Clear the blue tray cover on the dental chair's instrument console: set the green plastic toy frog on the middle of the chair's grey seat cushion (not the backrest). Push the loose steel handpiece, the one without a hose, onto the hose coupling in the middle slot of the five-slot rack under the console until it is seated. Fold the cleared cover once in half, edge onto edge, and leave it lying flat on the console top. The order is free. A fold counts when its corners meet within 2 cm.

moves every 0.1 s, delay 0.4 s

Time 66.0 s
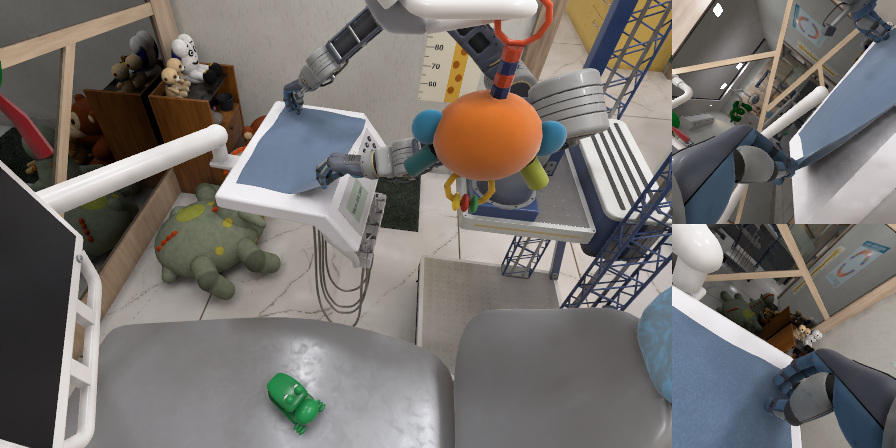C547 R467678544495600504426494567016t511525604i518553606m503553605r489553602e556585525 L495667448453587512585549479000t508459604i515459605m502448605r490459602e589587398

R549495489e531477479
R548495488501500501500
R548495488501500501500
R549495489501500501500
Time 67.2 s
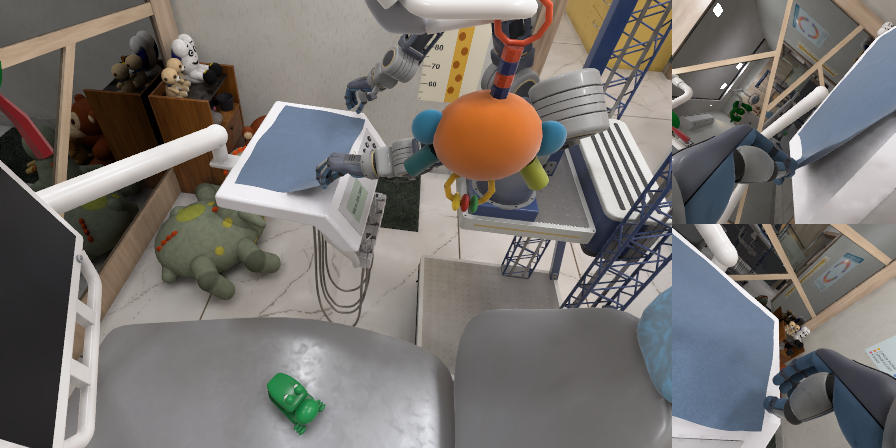C547 R516669532490599509426487566015t512526604i518553606m503553605r489553602e590563517 L495667448453587512585549479000t508459604i515459605m502448605r490459602e589587398

hold
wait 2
R503503498504498502500
R505505495507495503500
R506506494509494504500
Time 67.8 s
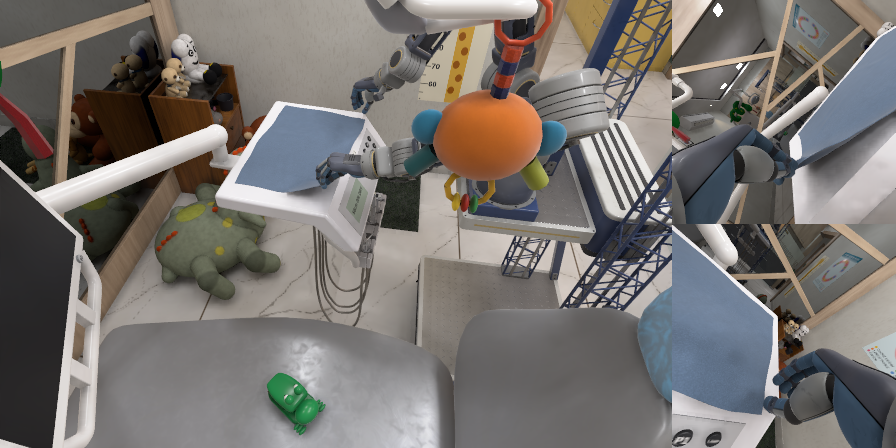C547 R518669531490599509426486566015t512526604i518553606m503553605r489553602e594562517 L495667448453587512585549479000t508459604i515459605m502448605r490459602e589587398

R507507495509494504500
R507510496511497505500
R507513496514501508500
R505516497513502510500
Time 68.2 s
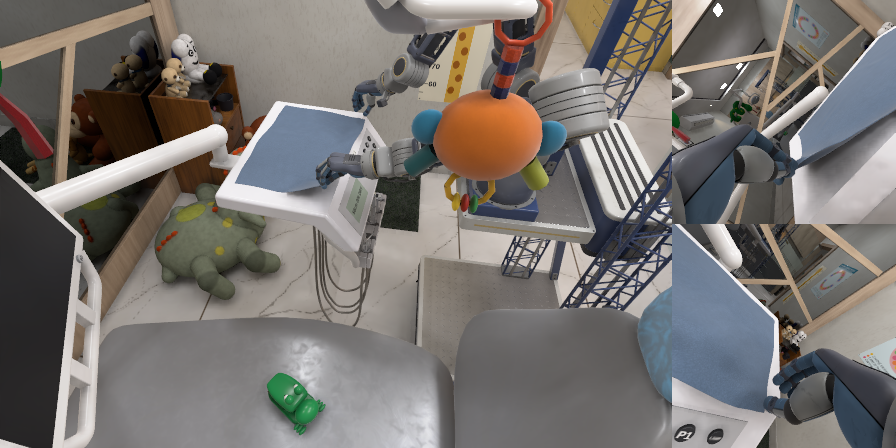C547 R519671530486598515424480562015t512526604i518553606m503553605r489553602e593563516 L495667448453587512585549479000t508459604i515459605m502448605r490459602e589587398

R503516499509501510500
R501512500505500507500
R499508501
R500504501502500503500
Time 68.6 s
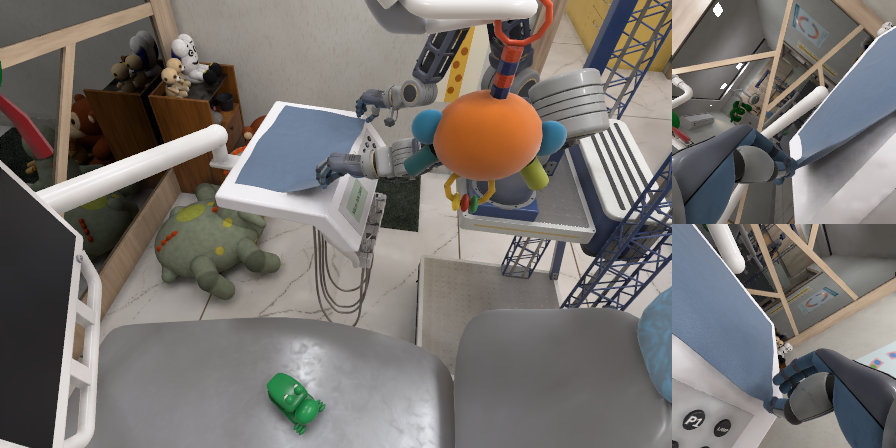C547 R521676529477592532425462554015t512526604i518553606m503553605r489553602e586567508 L495667448453587512585549479000t508459604i515459605m502448605r490459602e589587398

R503503500504500506500
R505503499506500508500
R505503499506500508500i500498499
R504502499504500505500i500497499
